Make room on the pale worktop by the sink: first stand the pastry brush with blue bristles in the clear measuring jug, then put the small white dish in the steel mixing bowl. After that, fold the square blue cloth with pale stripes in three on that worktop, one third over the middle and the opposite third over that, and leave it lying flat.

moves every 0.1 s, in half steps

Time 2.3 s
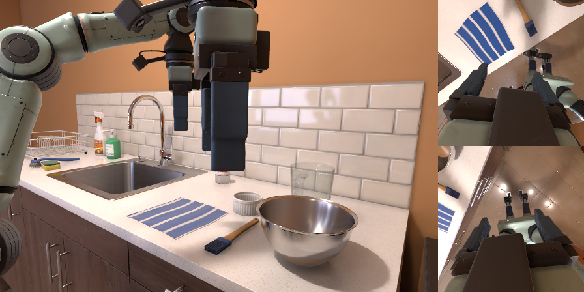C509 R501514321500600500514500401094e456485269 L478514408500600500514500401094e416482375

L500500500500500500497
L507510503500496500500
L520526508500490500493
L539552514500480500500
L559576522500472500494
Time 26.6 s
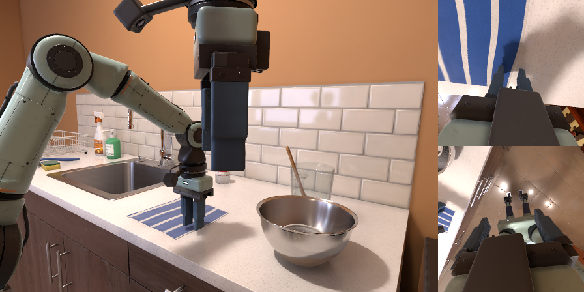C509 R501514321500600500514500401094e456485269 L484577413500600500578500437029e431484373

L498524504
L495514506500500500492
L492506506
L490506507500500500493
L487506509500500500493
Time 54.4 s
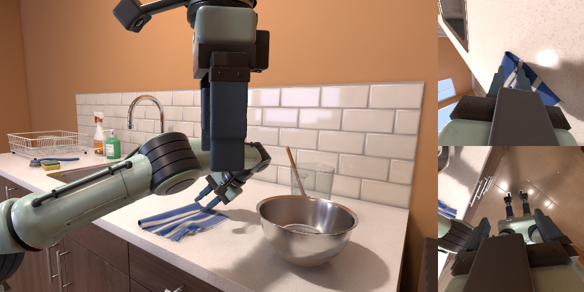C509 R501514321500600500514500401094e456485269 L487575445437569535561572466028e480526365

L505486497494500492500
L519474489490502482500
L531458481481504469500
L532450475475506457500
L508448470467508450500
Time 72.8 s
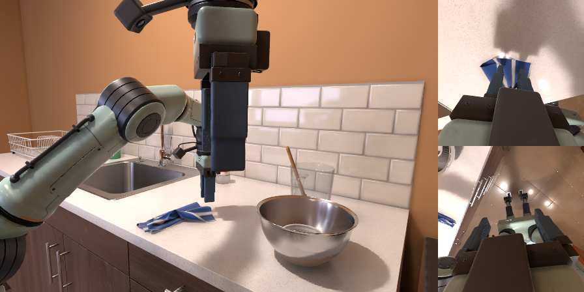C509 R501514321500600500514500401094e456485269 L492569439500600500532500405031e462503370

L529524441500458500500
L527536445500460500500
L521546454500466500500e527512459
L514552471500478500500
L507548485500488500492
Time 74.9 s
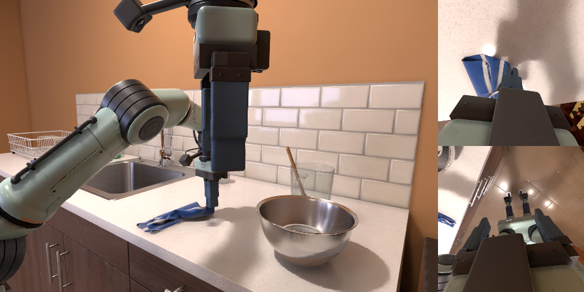C509 R501514321500600500514500401094e456485269 L496571435505600492556490418002e464504370

L493460546475496481500
L491468543475494481500
L492478530482494485500
L495488518
hold
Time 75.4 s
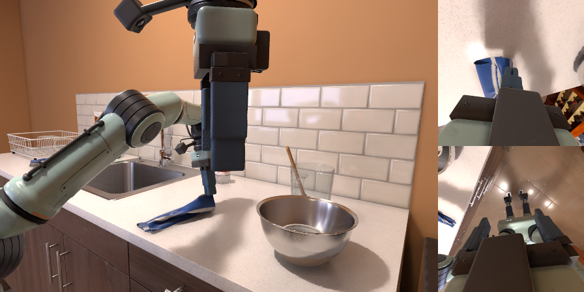C509 R501514321500600500514500401094e456485269 L494565442515597479557475422002e459507383

L500500503499500498500
L500500500
hold
hold
L493504505495500493500
L486508515488498486500
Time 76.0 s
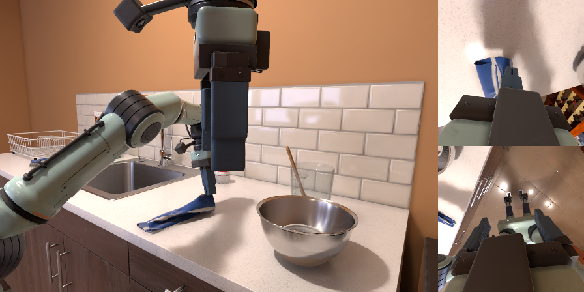C509 R501514321500600500514500401094e456485269 L494565442516596479557474422002e459508384

L476512524480498475500
L468516532475496468500
L465520534474496462500
L465524530475494461500e468530559
L466528528478494464500
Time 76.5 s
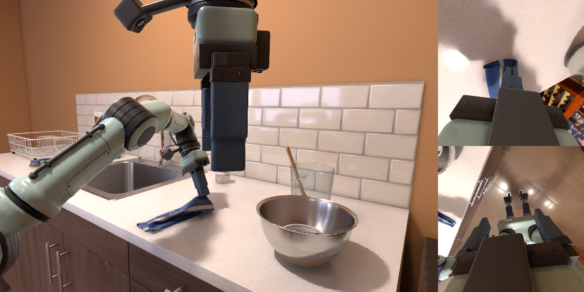C509 R501514321500600500514500401094e456485269 L489569448535587465551451429002e453511395

L469532522480496468500
L472532519483498473500
L477532516487500478500
L484526511490500485500
hold
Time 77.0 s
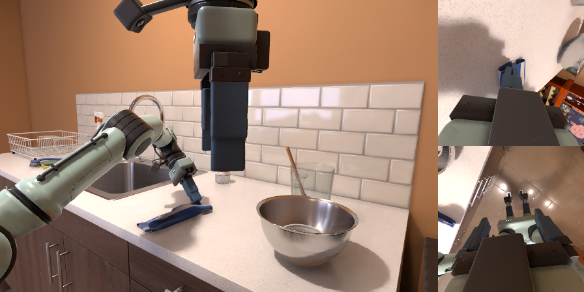C509 R501514321500600500514500401094e456485269 L484575451550575456542435437002e449518403

hold
hold
hold
L499502506
L500502510500500500513
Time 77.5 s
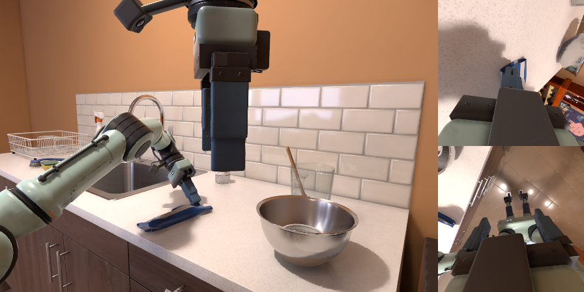C509 R501514321500600500514500401094e456485269 L483576452551574456541434437002e448519404

L503498508
L506494501500500500524
L507492493
L505494494501500502500
L497482502505500507500
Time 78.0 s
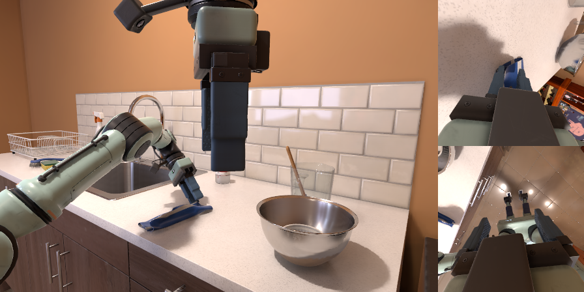C509 R501514321500600500514500401094e456485269 L484574452551574456541434437028e448519404

L483470514513498515500
L473454524522498528500
L468446525532494539500
L456446499525488539500
L439456469515480531500e503420427
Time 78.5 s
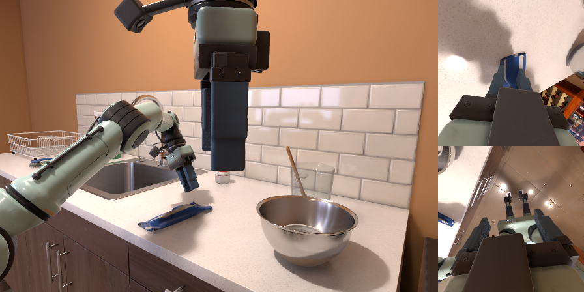C509 R501514321500600500514500401094e456485269 L478566455536588470555454431028e448513399

L423470439498474518500
L416482422489470508500
L415492410486470500500
L418500406485472496500e428412428
L421508404488476494500e435426431
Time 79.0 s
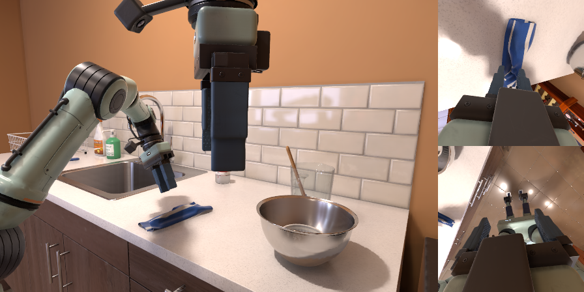C509 R501514321500600500514500401094e456485269 L462562440538588472569453446028e441494385

L423514407490478492500e461446434
L432514416493480493500
L442512428494484495500
L461506451497490495500
L479504473
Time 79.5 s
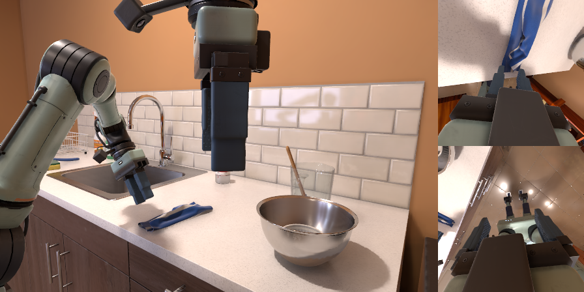C509 R501514321500600500514500401094e456485269 L450565425545585473573447456028e438487373

L493500490499498498500
hold
hold
L500500500
L504504499502504503500
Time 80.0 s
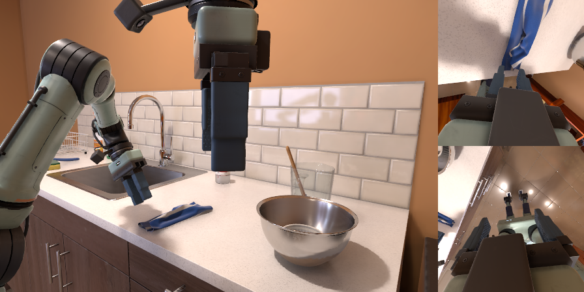C509 R501514321500600500514500401094e456485269 L450565425546585473573447457028e438487373

L512512499507510510500
L525522497513518518500
L534528496516524523500
L535532495517524525500
L529536497515520521500
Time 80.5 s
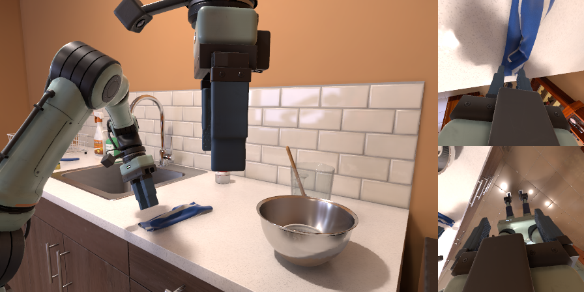C509 R501514321500600500514500401094e456485269 L455569424532592476572460444028e445489369

L520540498510514515500
L513540498506508508500
L504532499502504503493
L498522501
L495512503500500500492
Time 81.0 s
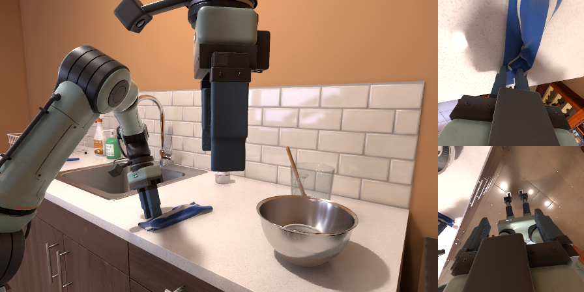C509 R501514321500600500514500401094e456485269 L457576424526594478571466439013e448491368

L495506506
L495504506500500500487
L493504507
L492504506
hold
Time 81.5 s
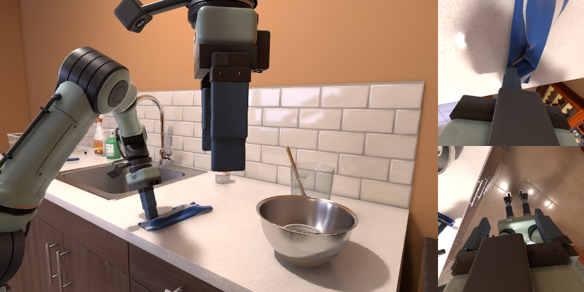C509 R501514321500600500514500401094e456485269 L455577425526594478571466439000e448491370

hold
hold
hold
L503488500500500500510
L506476501500500500530
L510464500
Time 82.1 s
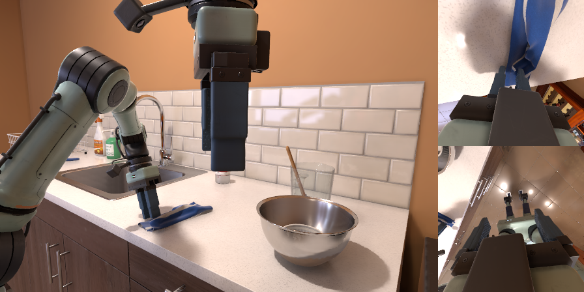C509 R501514321500600500514500401094e456485269 L455576425526594478571466439030e447491370

L512464499
L510474500
L507486500
L503494500
hold
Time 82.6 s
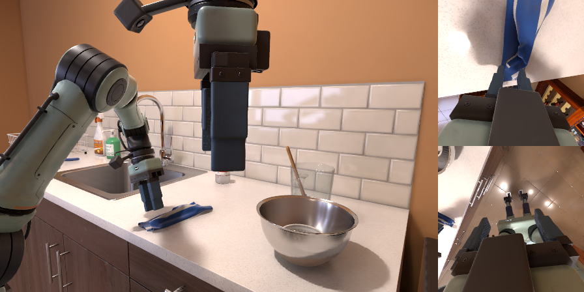C509 R501514321500600500514500401094e456485269 L457571425526594478571466439030e448490368

hold
hold
L502506499507500510497
L502512496514500517500
L503518493523500526500
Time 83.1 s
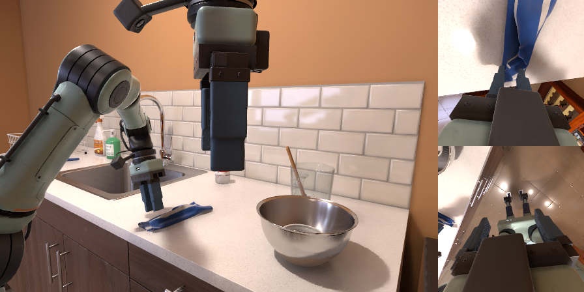C509 R501514321500600500514500401094e456485269 L457572425521596481573472437027e450491366

L504520492526500531496
L503522493526500531500
L502524496524500527500e561538440
L500528497517500520500e544530462
L499528498510500510491e528522481
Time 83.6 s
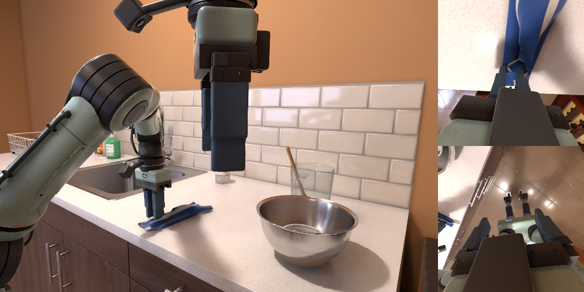C509 R501514321500600500514500401094e456485269 L458576424504600497576495435014e461497354

L496520501e510510498
L492512506501500502486e502504506
L491504509
L490502510
hold
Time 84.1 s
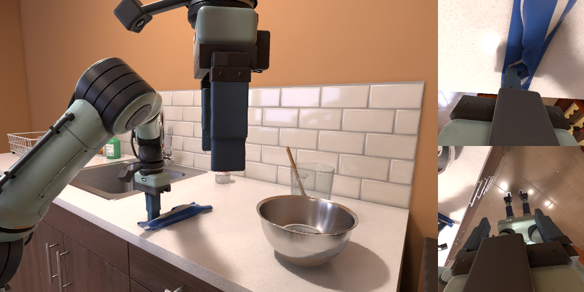C509 R501514321500600500514500401094e456485269 L456578425502600498576497435000e462498354

L493500505
hold
L498500501
hold
hold
L500484500501500502500
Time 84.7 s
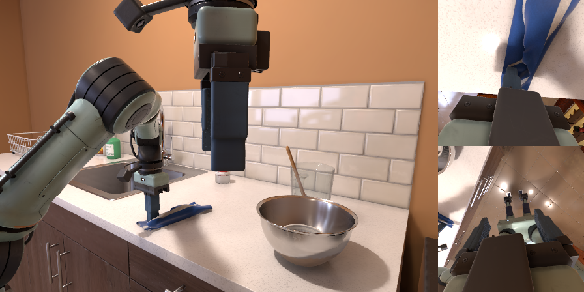C509 R501514321500600500514500401094e456485269 L456578425502600498576497435000e462498355

L500468500503506505510
L501462502503522505507
L502470503502542503509
L502482506501558502500
L500490507500566500506
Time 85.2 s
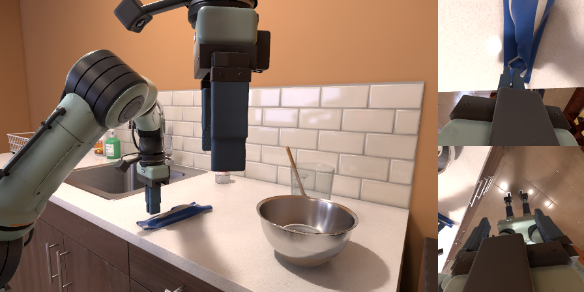C509 R501514321500600500514500401094e456485269 L456573426500600500560500420010e460495354

L501492504500568500500e470476506
L501492504500570500504e470478506
L502492506502570499500
L502492506500570500503
L500494507500568500500
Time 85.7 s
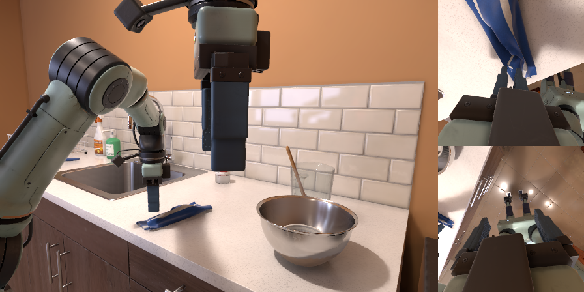C509 R501514321500600500514500401094e456485269 L456571427500600500517500401017e453491355

L500492507500568500504
L502494506500568500500
L502492506500568500503
L502494506500568500500
L502492506500568500504
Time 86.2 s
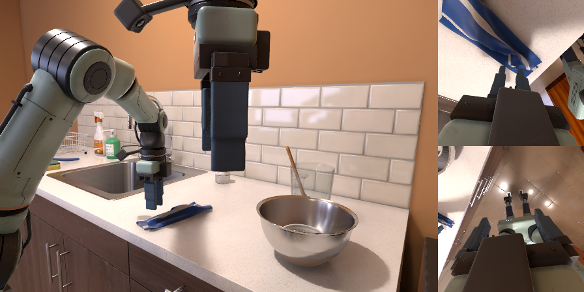C509 R501514321500600500514500401094e456485269 L456570428500600500470500404028e445486358

L502494506500568500500
L502492506500568500500
L500494507500562500500e474490511
L501494504500552500500
L500496503500536500500
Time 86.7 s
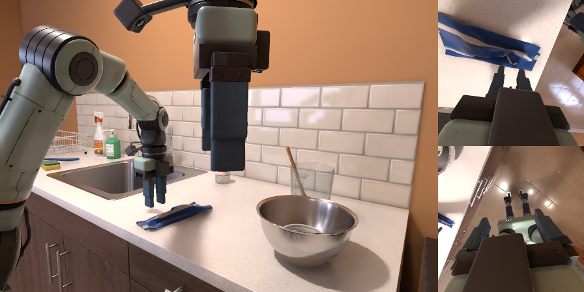C509 R501514321500600500514500401094e456485269 L457569429500600500434500425028e439484361

L501498502500518500503
hold
hold
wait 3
L499502498502486499500
L500502497502468499497
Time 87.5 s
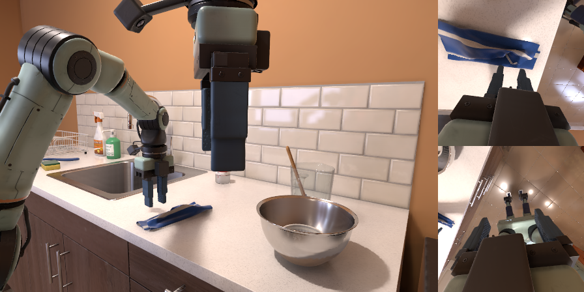C509 R501514321500600500514500401094e456485269 L457568429500600500430500428031e438484362

L499504496502450499500
L499506496500436500500
L499506496501430502500
L499508496501428502500
L501506494503428500500
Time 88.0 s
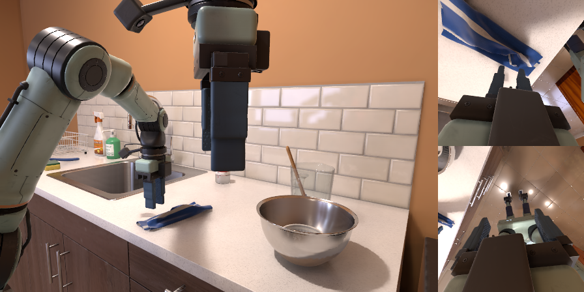C509 R501514321500600500514500401094e456485269 L456569429499600501464501407028e444486359

L500508493502428499500
L498506494502426499500
L499506496502426499500e546526482
L499506496501426502500
L499508496501426502497
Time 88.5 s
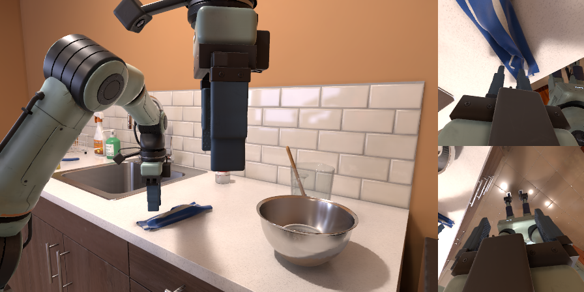C509 R501514321500600500514500401094e456485269 L456571427499600502514502401028e452490355

L498508494501428502500
L498508494503428500500
L498506494503428500500
L499508496502428499500
L499516496502434499500e537532494
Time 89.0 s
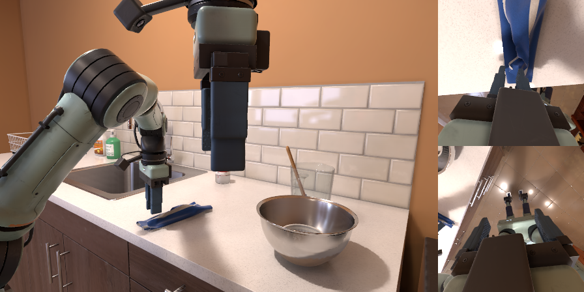C509 R501514321500600500514500401094e456485269 L456572426498600502559503420025e460496352

L498526497502444499500
L500536497500462500500
L500538497500480500494
L503528498
L502516496500500500494
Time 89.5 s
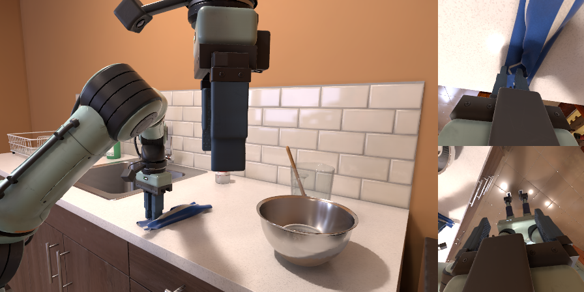C509 R501514321500600500514500401094e456485269 L456578426497600502578503438019e465500353

L507506495
L508502494500500500494
L510502493500500500494
L510502493500500500495
L508502494
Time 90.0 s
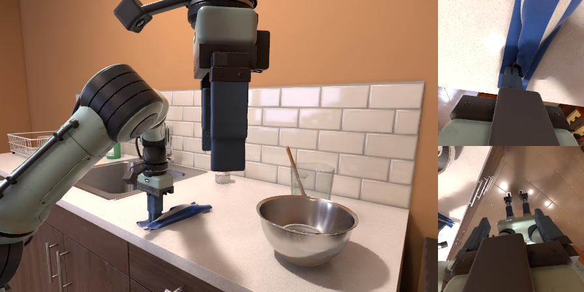C509 R501514321500600500514500401094e456485269 L457579425497600502578503438002e465500351

hold
hold
hold
L500492497497498495500
L498484494492496489500
L498476490486492480500
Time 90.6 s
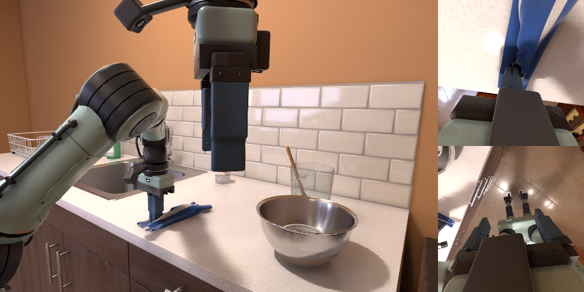C509 R501514321500600500514500401094e456485269 L458578424499600501579501438002e465500351

L497474485482488474500
L499478484481486472500
L497482485482486474500
L498488490487490482500
hold
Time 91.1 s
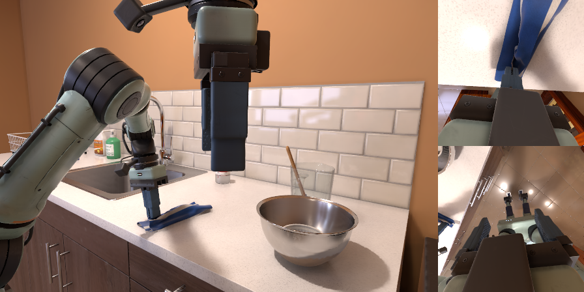C509 R501514321500600500514500401094e456485269 L457574421516598490582481446002e457494356

hold
hold
hold
L499498496495492493500
L496494491491486484500
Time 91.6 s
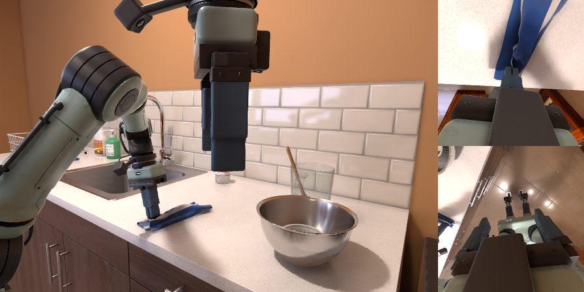C509 R501514321500600500514500401094e456485269 L457573421519598488583478448002e456493357

L494490487487478475500
L491488487485474471500
L490492490484472467500
L489496491484472467500
L484502494485474464500
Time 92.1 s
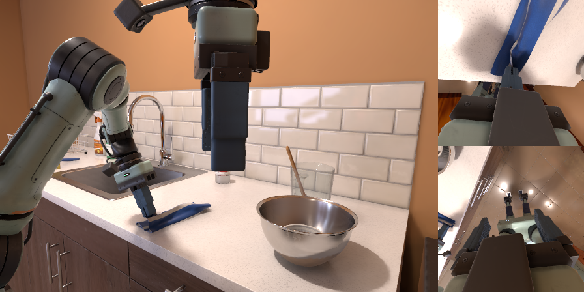C509 R501514321500600500514500401094e456485269 L455572419540590484584457466002e449489361

L483506497486476463500
L483512500488478462500
L484514501490480461500
L487518502491482462500
L490518502492486467500
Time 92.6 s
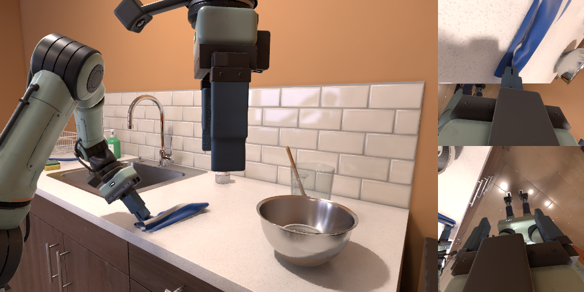C509 R501514321500600500514500401094e456485269 L452574419564575485573434482002e437485370

L494514502494490477500
L497508502
hold
hold
hold
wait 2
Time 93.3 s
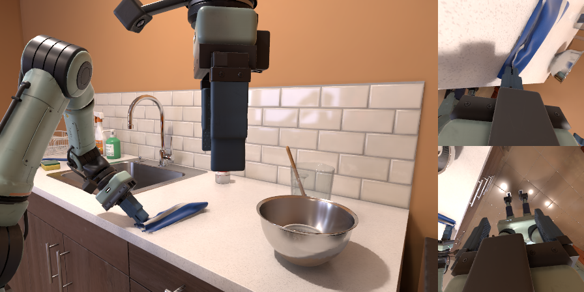C509 R501514321500600500514500401094e456485269 L452576419570570485568429486002e429485375

hold
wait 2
L503502500499500498513
L506498498
L510494498499500498513
L512490496
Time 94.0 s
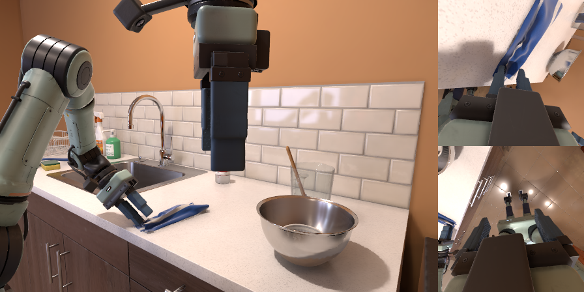C509 R501514321500600500514500401094e456485269 L453575419571569485568428486028e430485375

L509492499501500502500
L497484502503500508500
L481474504505500518500
L467462506507500531500
L464456508508500543500
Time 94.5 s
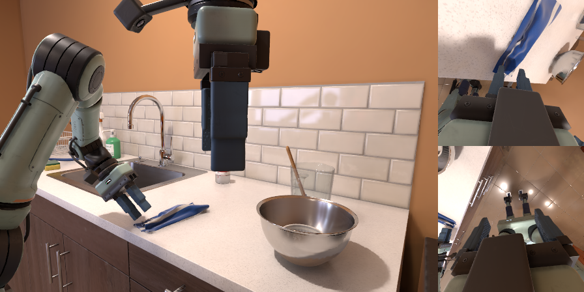C509 R501514321500600500514500401094e456485269 L450570419563577487575436484028e437486370

L478454513509506552500
L496458522512512555500
L528468537513524550500
L553480551514534541500
L571492560514542534500
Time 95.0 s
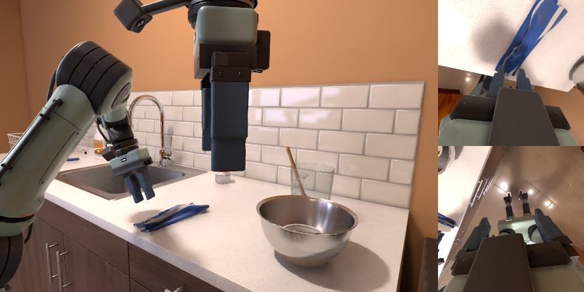C509 R501514321500600500514500401094e456485269 L453563425533594489589465469028e452491361

L579500564513544530503e528528529
L583506564515542529500e535536532
L587512561517538527503e543544531
L587518561517536527500e549550529
L586520560518534526500e551556528
